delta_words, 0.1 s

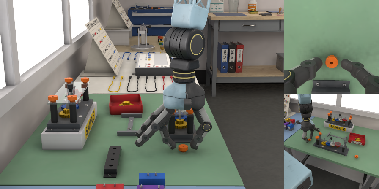R 110 432 1049, 1 100 0, -100 1 5, 37, tips 0 -31 176, 30 122 159, 0 29 178, -30 125 157. Base. Camera 462, 0 27 96, 100 1 0

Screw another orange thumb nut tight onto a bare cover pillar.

R down 5 tipaway 0t500500500i500503497m500500500r500500500 B500500500
